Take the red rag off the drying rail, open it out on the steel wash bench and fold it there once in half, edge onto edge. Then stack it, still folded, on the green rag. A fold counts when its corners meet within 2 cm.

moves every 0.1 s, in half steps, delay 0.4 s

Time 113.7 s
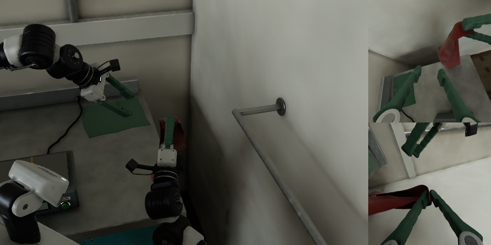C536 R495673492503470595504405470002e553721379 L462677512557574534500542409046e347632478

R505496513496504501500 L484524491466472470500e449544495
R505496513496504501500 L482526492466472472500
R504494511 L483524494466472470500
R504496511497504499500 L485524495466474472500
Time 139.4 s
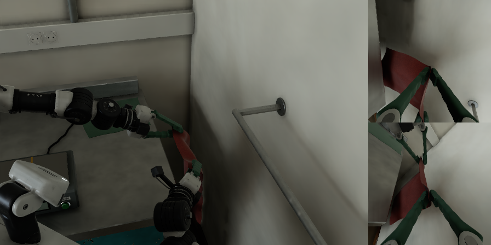C536 R513708482524521595553415505002e554731369 L502708522587543524542410509002e362654488

hold
hold
hold
hold
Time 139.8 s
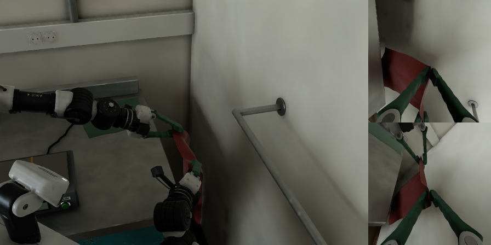C536 R513708482524521595553415505002e554731369 L502708522587543524542410509002e362654488

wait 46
R468510495495500515500 L470510494495500510500
R438520489489500528500 L440520488491498521500
R422524486485500535500 L424522485488498526500
R422524486482500537500 L424526485489498528500
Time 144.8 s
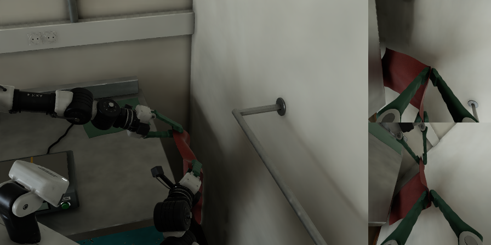C536 R513708482524521595553415505002e554731369 L502708522587542524542410509002e362654488

R424532483480500539500e448510543 L426532485490498529500e478462487
R424534485481500541500e442520534 L426534485492500531500
R422538484481500541500e436532523 L424536485492500531500e482484492
R422538484482500537500 L424538483491500529500e482496496
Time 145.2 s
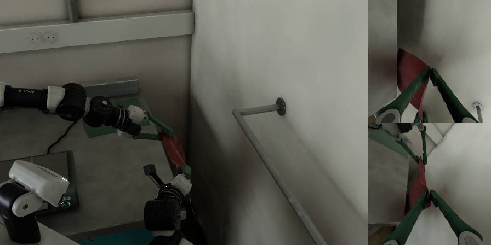C536 R503711480520531593566426510002e550728376 L492711520582553523551415514002e357650486

R424540483482498532500 L425542483491500529500
R425542483483498530500 L428544484493502528500
R430540483486498526500 L430542483493502528500e496502500
R432540482487500524500 L432542482491502529500e501506502
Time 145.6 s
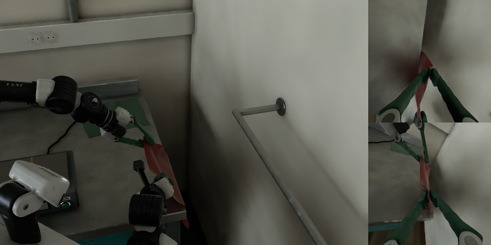C536 R488718477509546588583448518002e538732383 L478717517570568520566427519002e351644484

R432540484489500521500 L434542484492502531500
R437538485489500517500 L438540487490502531500
R441536483492502514500 L441538485490502531500
R445532484493502511500 L445536484490500529500e525506506
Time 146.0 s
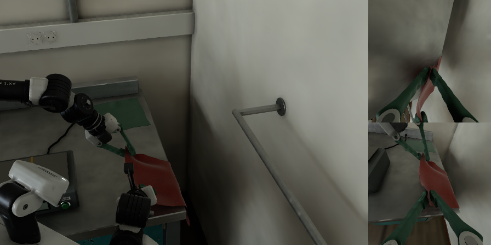C536 R470727472495558581593474525002e524740385 L460727512554583515580444522002e348644483

R448530485496500508500 L448534487490500529500e531512508
R450528486498500505500 L453532488489500528500e540502504
R455522489 L457526488491500527500
R462518489500498500500 L464522488491500527500
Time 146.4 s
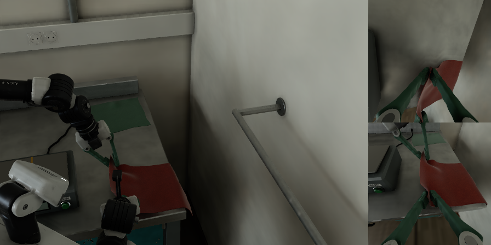C536 R456736469488563577596488525001e516744385 L446736509535593508590464524002e351643483

R466516489503494497500 L467518491491500527500
R471514490503494497500 L470516494492500524500
R481508494 L482510496497500514500
hold
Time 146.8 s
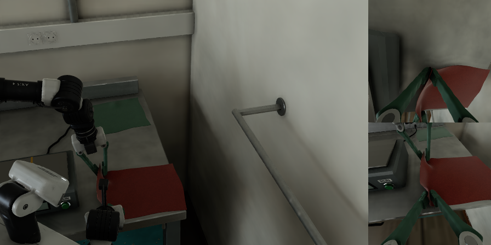C536 R446742466486564576597492524001e514743386 L436742506515599501595485526002e357644484

R497500499500498500500 L499500498501500502500
hold
hold
L501500502
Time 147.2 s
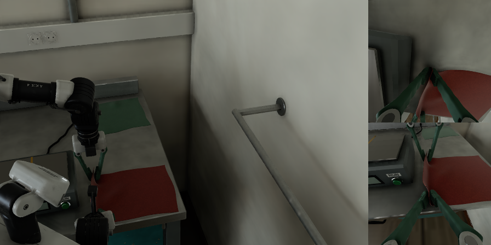C536 R440744465485563577596490527001e512743387 L430746505500600495596502527002e366643484

hold
hold
hold
hold
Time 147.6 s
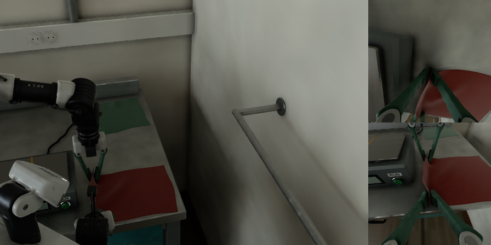C536 R439744464485563576596490528001e512744386 L430745504499600496596502527002e366643484

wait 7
R514476503499502503500 L514478503500500494500
R528452507498504507500e516474522 L528452507502500489500
R537442508497504510500 L539442507504500488500
R541448508499504509500 L543448508504500488500
R549450512500502506500 L548452510505500490500
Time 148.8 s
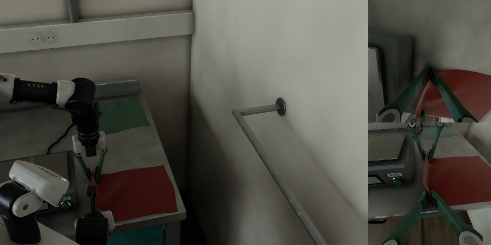C536 R439744464485563576596490528001e512744386 L430745505499600496596502527002e366643484

R552456513e504506492 L552456513506500493500
R554464514e496516484 L556462513505500496500
R561472514502500499500e498516482 L562472511506500498500
R562484513e500514483 L564486513506500500500
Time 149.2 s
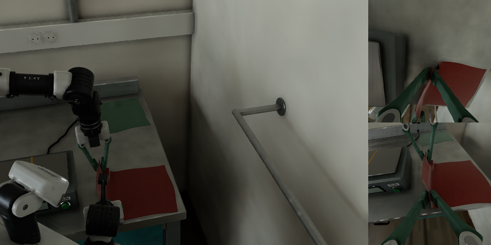C536 R445735466483563576597495526001e515740389 L436736506506600498596495527002e365639483

R563496515501500497500 L565496514506498500500
R563508515500502494500 L565508514506498500500
R563516515497502492500 L562516513506500500500
R558524513495502493500 L558524513507500502500
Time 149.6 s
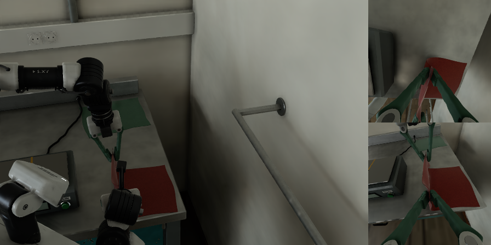C536 R457726468482562576597497526002e513743386 L447727509511599501596489527002e374635481

R552528513493502494500 L554528512507498502500
R545532511493502494500e483520483 L548532510
R540536509492502495500e479520482 L540536509504500500500
R532536507492502496500e486514486 L532538507505500502500
